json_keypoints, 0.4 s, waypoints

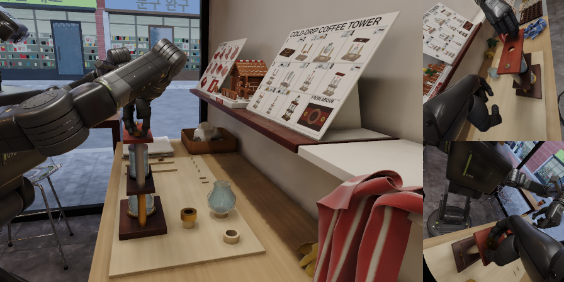R 435 -11 1092, 0 0 -100, -83 56 0, 25, tips 15 24 125, 24 65 125, 6 63 126, -10 40 66, -21 39 60. L 362 254 1093, 0 0 -100, -82 57 0, 11, tips 17 -28 107, 17 -65 108, 7 -43 74, -10 -40 66, -22 -39 59. Base. Camera 642 -770 1281, 0 96 -27, 100 1 2
{"right": {"points": [434.8, -10.9, 1211.9, 453.1, -23.2, 1091.9, 416.0, 1.8, 1092.0], "thumb": [15.1, 24.0, 124.5], "index": [23.7, 64.9, 125.5], "middle": [6.4, 62.5, 125.9], "ring": [-9.7, 40.1, 65.9], "little": [-21.3, 38.9, 59.7]}, "left": {"points": [362.3, 254.0, 1213.2, 349.4, 262.9, 1093.2, 374.9, 245.1, 1093.2], "thumb": [17.1, -28.1, 106.5], "index": [17.4, -65.3, 108.0], "middle": [6.5, -43.1, 73.9], "ring": [-9.6, -40.2, 65.7], "little": [-21.6, -39.1, 59.2]}, "base": [0.0, 0.0, 0.000]}

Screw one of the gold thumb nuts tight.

{"right": {"points": [435.2, -12.4, 1211.2, 438.4, -26.6, 1091.2, 432.8, 0.6, 1091.1], "thumb": [16.1, 38.0, 121.5], "index": [22.7, 56.9, 123.5], "middle": [6.5, 58.2, 123.4], "ring": [-9.7, 40.0, 61.2], "little": [-20.3, 40.0, 55.0]}, "left": {"points": [362.7, 252.9, 1213.3, 349.7, 261.9, 1093.3, 375.4, 243.9, 1093.3], "thumb": [17.0, -28.2, 106.5], "index": [17.1, -65.0, 108.0], "middle": [6.5, -43.3, 73.6], "ring": [-9.7, -40.1, 65.7], "little": [-21.4, -39.1, 59.3]}, "base": [0.1, -0.1, 0.000]}
